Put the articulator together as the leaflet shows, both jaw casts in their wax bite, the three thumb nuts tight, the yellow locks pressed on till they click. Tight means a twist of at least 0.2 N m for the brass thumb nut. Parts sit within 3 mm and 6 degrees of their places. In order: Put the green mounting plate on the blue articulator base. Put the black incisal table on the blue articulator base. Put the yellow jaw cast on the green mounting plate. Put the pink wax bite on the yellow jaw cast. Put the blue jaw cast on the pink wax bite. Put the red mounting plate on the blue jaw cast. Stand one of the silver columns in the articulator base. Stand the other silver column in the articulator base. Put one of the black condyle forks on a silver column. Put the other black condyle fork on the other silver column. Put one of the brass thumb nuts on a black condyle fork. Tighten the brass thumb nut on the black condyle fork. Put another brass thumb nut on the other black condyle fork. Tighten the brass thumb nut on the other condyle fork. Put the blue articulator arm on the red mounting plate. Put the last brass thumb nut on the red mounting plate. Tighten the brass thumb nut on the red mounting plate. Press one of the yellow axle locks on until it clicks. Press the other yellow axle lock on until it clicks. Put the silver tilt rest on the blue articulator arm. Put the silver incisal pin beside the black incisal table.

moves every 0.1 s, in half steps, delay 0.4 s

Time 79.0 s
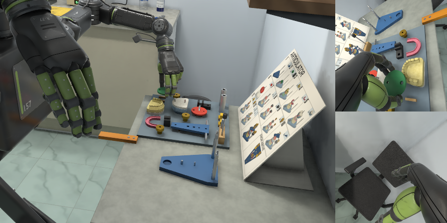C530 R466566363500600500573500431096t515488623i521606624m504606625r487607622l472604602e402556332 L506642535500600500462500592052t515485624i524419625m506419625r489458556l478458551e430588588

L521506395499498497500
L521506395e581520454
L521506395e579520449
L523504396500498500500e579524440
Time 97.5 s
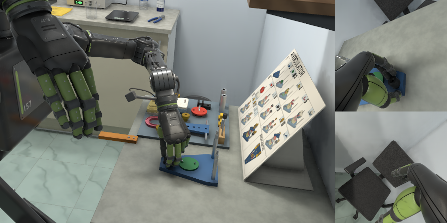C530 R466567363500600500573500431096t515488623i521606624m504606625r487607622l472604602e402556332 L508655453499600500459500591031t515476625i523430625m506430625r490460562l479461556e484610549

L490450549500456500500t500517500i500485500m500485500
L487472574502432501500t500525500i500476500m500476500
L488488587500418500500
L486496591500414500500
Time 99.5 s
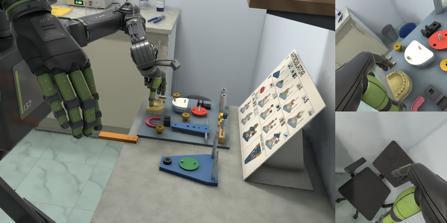C530 R466566363500600500573500431096t515488623i521606624m504606625r487607622l472604602e402555332 L497644526501600499473500404081t515501624i523405626m506405625r490460566l479461560e467587572

hold
L497510501
L497522501
L498528499
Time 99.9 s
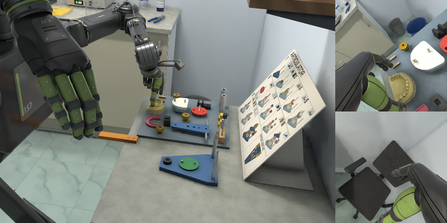C530 R466567363500600500573500431096t515488623i521606624m504606625r487607622l472604602e402556333 L497646529500600499481499402081t515501624i523405626m506405625r490460566l479461560e465586573

L498528499
L500524500
L500516500
L498508499
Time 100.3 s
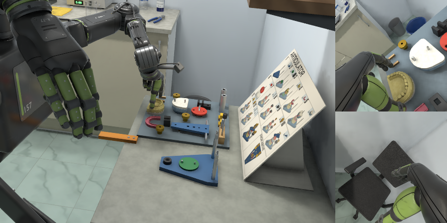C530 R466567363500600500573500431096t515488623i521606624m504606625r487607622l472604602e402556333 L497649529500600499481499402081t515501624i523405626m506405625r490460566l479461560e466587573

hold
hold
Lt500492500i500506500m500508500
Lt500489500i500510500m500511500
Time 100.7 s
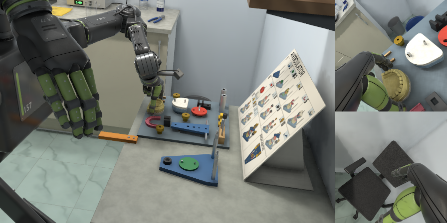C530 R466567363500600500573500431096t515488623i521606624m504606625r487607622l472604602e402556333 L497654529500600500481500402081t515501624i523405626m506405625r490460566l479461560e467589572

Lt500499500i500499500m500501500
Lt500491500i500502500m500503499r500500499l500499499
Lt501478499i500508500m500510499r500500497l501500497
Lt502467496i499516500m500516498l501500497
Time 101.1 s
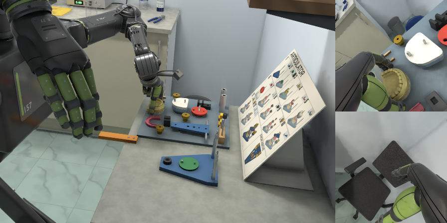C530 R466567363500600500573500431096t515488623i521606624m504606625r487607622l472604602e402556333 L497654529500600500481500402073t515497625i523409626m506410625r490460566l479461560e467589572

Lm500516498r500500497l501500497
Lt501468495i499515499m499519497r500500497l501500497
Lr500500497
Lr500500497l500500498
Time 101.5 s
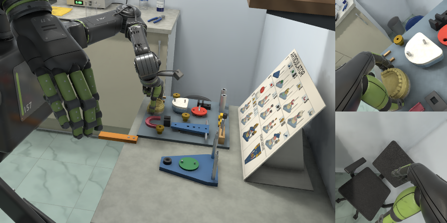C530 R466567363500600500573500431096t515488623i521606624m504606625r487607622l472604602e402556333 L497654529500600499481499402065t515492625i524413626m506411625r490460564l479461558e467589572

Li499514499m500518497r500500497l500500498
hold
Lt501468494r500499498l500499498
L497494501
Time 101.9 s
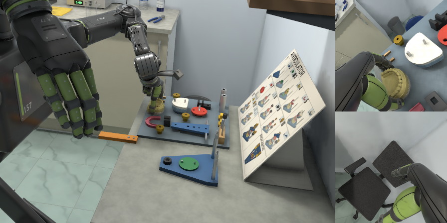C530 R466567363500600500573500431096t515488623i521606624m504606625r487607622l472604602e402556333 L497654529500600499481500402064t515492625i524414626m506412625r490460560l479461555e467589572

L497488501
L500480500t501470495i499513499m500517497r499499499l500499499
L500476500t501472496i499512499m500516497
L498478499t501475497i499510499m500514498r500499499l500499499
L498484499t500478498i499509500m500512499r500498499l500499500
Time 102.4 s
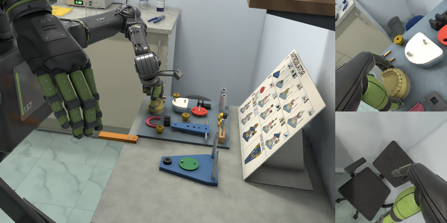C530 R466567363500600500573500431096t515488623i521606624m504606625r487607622l472604602e402556333 L497654529500600499481499402064t515492625i524414626m506412625r491459557l479460552e467589572

Lt500480498i499508500m500511499
Lt500482499i500507500
Lt500481498m500512498
Lt501476498i499510500m500514498
